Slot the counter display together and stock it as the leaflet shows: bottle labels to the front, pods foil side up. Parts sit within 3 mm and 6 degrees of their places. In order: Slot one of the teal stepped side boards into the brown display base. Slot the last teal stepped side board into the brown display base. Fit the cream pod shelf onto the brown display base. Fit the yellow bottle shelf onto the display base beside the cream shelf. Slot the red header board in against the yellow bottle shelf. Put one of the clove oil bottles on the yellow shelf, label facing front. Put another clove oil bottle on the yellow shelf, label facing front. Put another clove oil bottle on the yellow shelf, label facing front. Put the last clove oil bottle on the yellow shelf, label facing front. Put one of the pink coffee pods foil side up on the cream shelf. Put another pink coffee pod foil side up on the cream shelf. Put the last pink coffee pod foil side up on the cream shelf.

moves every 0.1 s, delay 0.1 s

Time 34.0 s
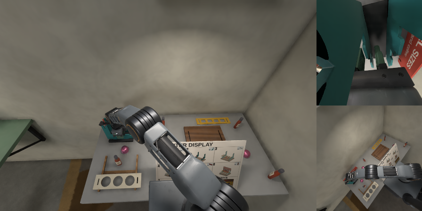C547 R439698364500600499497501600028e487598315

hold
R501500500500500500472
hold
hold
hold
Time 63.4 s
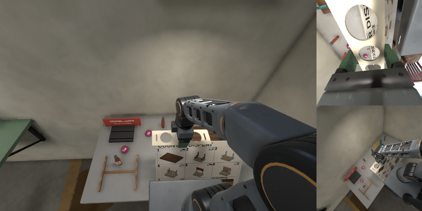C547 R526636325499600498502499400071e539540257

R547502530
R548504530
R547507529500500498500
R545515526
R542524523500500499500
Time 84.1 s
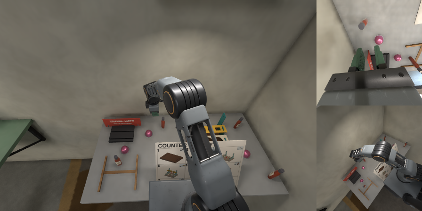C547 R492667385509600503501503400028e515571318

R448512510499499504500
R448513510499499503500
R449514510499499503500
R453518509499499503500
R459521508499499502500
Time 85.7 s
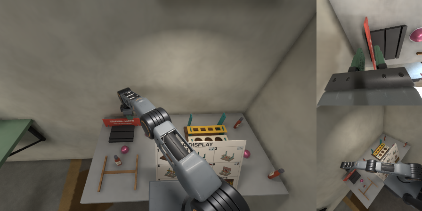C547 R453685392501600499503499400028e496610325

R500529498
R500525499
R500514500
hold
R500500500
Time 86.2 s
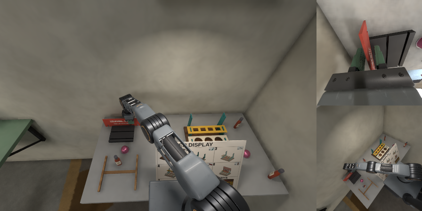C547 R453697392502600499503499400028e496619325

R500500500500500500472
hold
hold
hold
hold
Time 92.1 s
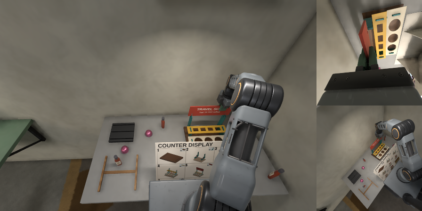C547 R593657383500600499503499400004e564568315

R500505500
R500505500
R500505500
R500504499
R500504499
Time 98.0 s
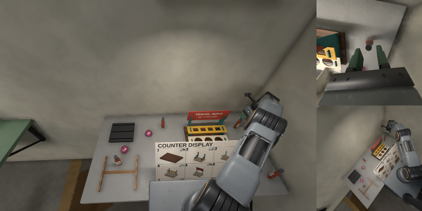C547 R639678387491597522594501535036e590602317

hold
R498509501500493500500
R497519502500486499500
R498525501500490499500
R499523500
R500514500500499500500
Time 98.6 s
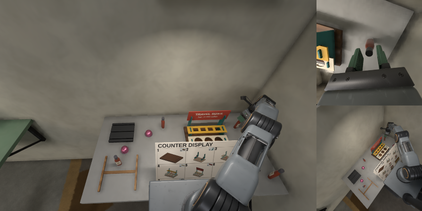C547 R638686388489597520588500547036e591608318

hold
R500500500
R499500499500501500464
hold
R500500500500500500500
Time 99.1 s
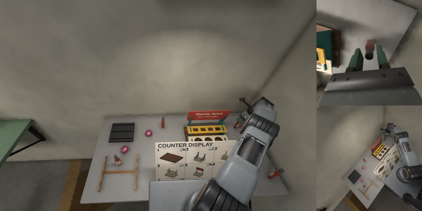C547 R638689388489597520588501547036e591611318

hold
hold
hold
hold
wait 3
R500490500
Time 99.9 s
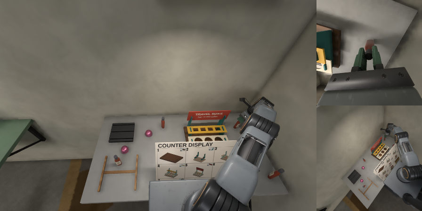C547 R638689388489597520588501547018e591611318

R500478501
R500464501
R498456500
R497450499
R496448498500501501500
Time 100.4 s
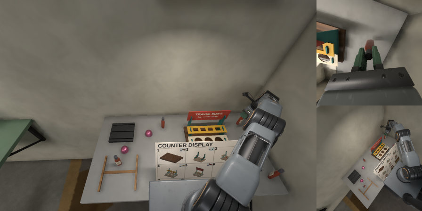C547 R638678388489597520588500547018e590601317

R494449498
R492450497500502500500
R489450496500503500500
R485451495500503500500
R480454493499504500500
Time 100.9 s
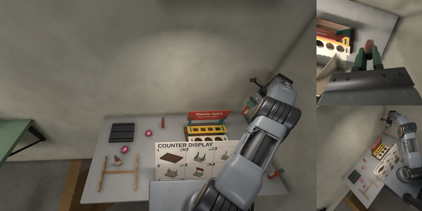C547 R634650386489597521590500545018e585583313

R473459490499506500500
R465469486499508500500
R459480484500509501500
R455494483500510501500
R454507482500510500500
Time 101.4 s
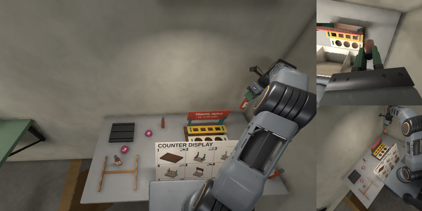C547 R620629381492597521594500534018e572562303

R460522484500508500500
R467534487500506501500
R477543491499504501500
R485547494499503500500
R491549496
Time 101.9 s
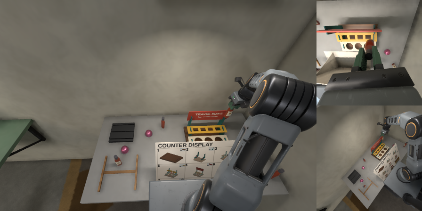C547 R599639373495597523598501520018e562553298

R495546497500501499500
R498539498
R499529499
R500514500
R500504500
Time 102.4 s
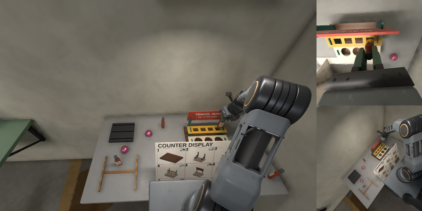C547 R595664371496597522599500517018e566560305

hold
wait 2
R500500500500501500500
R499501500501502501500
R499502500501502501500
R500504500
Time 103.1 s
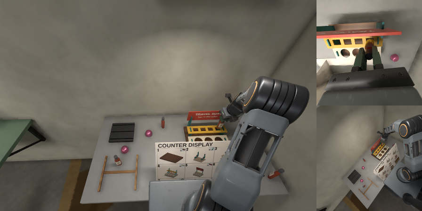C547 R595666371496597523599500516018e566561306

R500505500
R500505500
R499504499
hold
R500501500
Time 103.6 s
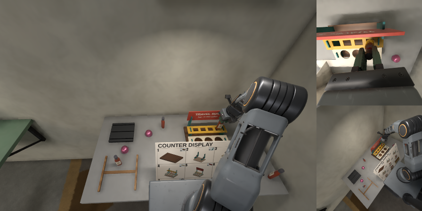C547 R595668371496597523599501515018e566562307

R500501500
R500502500
R500503500
R500504500
R500505500
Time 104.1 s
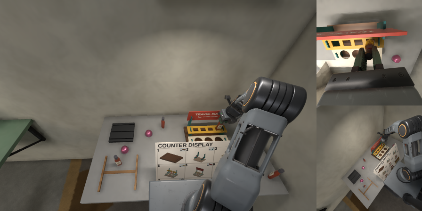C547 R595669371496597523599501515018e567562307

R500505500
R500505500
R500505500
R500506500
R500505500
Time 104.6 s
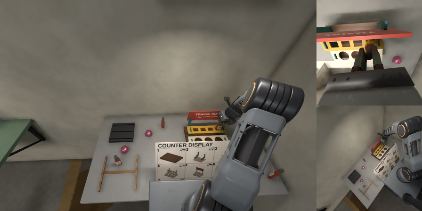C547 R595672371496597523599501515018e567564308

R500505500
R500505500
R500506500
R500506500
R500505500
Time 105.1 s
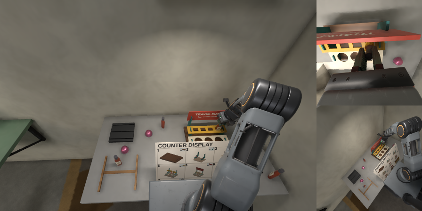C547 R595675371496597523599501515018e568565310

R500505500
R500505500
R500505500
R501505500
R501505500
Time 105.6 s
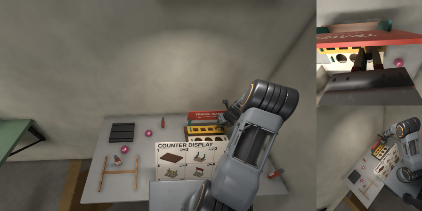C547 R595678371496597523599501515018e569567311

R500505500
R500505500
R500506500
R500506499
R500505499
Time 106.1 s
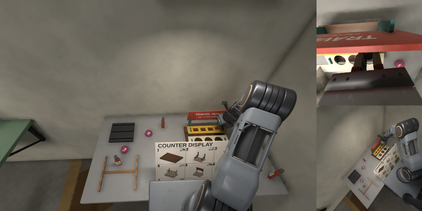C547 R595681372496597523599501515018e570569312

R500505500
R500505500
R500505500
R500505500
hold
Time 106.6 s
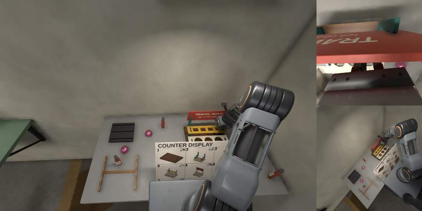C547 R595684371496597524599501515018e570570313

hold
R500500500
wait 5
R500500500500500500514
hold
hold
hold
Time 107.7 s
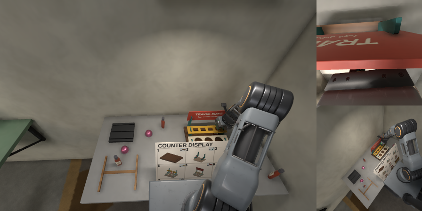C547 R595685371496597524599501515028e571571314

hold
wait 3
R500489500
R500476500
R498462501500498500500
R494454502500496501500
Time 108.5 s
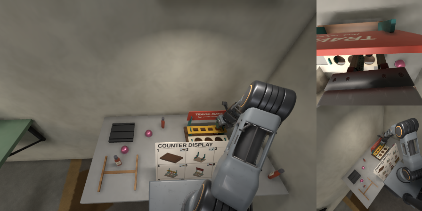C547 R595680371496597524599501515032e569568311

R486451504500491500500
R477454505499484499500
R466461507498477499500
R458469509498472499504
R451479511498468499500
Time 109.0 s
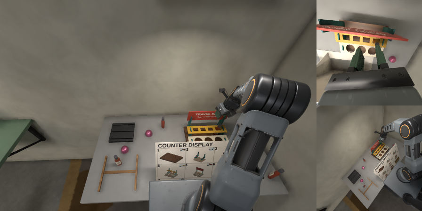C547 R585656373491597521593500537032e560556303

R448487511498465499500
R448495511499465499500
R448499511499464499500
R447503511499464500500
R447507511499465501500
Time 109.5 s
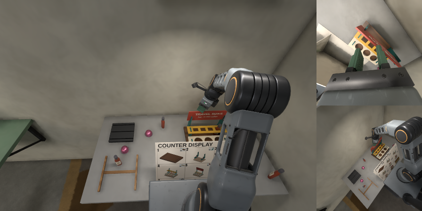C547 R558649379484598510552500586036e550555305

R448509511500465501500
R448511510500464502500
R448513510500465502500
R450516510500466502500
R452521510500467502500
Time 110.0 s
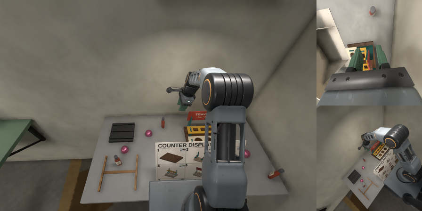C547 R529654385480598496488501599036e539562314

R455527509499469503500
R464535507499475503500
R475541505500483502500
R487539502501491501500
R496530501
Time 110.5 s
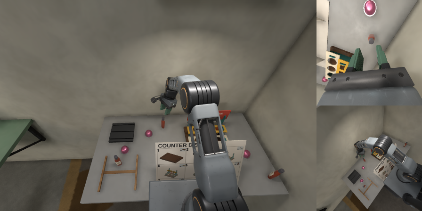C547 R508670389481597484440501580036e529577326

R501516500
hold
hold
hold
hold
R501511500499501500500
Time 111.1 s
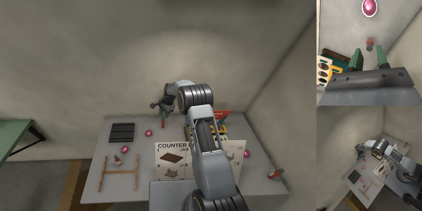C547 R507678389481597485438500579036e528582328

R501522500
R501526500
R500520500
R500512500
hold
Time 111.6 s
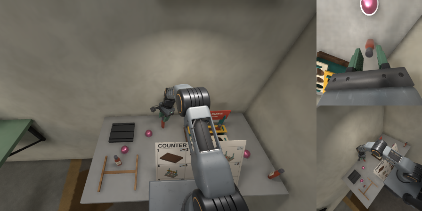C547 R507688389481597484439501579036e528588331

hold
R500499500500500500464
hold
R500500500
hold
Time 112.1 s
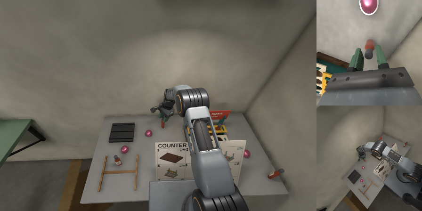C547 R507689389481597484439501579029e528589332

hold
hold
hold
hold
R500489500
R501477500500501500500
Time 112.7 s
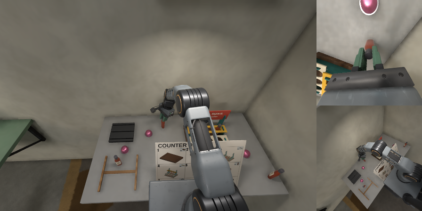C547 R507689389481597484439501579018e528589332

R502463500500502500500
R504455499500503500500
R507449498500505500500
R511448497500509499500
R516449497500513499500
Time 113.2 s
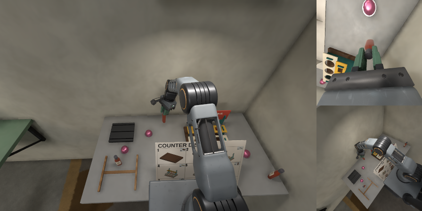C547 R509669389480597486443501582018e530576325

R521452496500516498500
R527456494499520498500
R532458493500525498500
R536463491500529498500
R540467490500531498500
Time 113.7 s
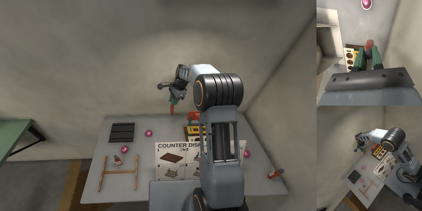C547 R522643386480598493474502597018e536560313

R543472490500532498500
R545477490500534498500
R544482490500535499500
R544485490501535499500
R545490490501535500500
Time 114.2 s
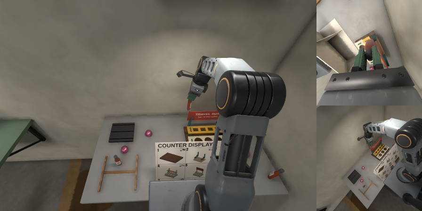C547 R545629380482598506536501593018e544550299

R546495490501535501500
R546503489501535501500
R545511489502534501500
R541523490502531501500
R536534491502527501500
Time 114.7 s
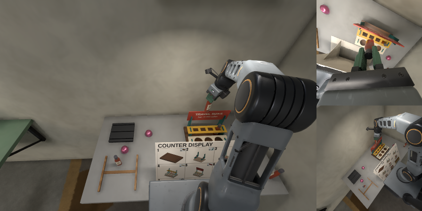C547 R569628374489598518586500551018e550547292

R527544494501520501500
R518549495501514501500
R510551497501509500500
R505549498500505499500
R502541499
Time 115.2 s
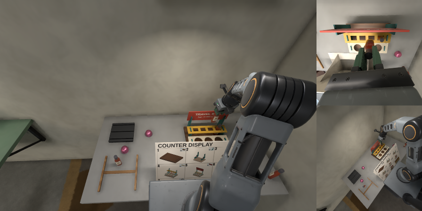C547 R582652371494597523598501519018e557552298

R501531500500500499500
R500516500
hold
hold
hold
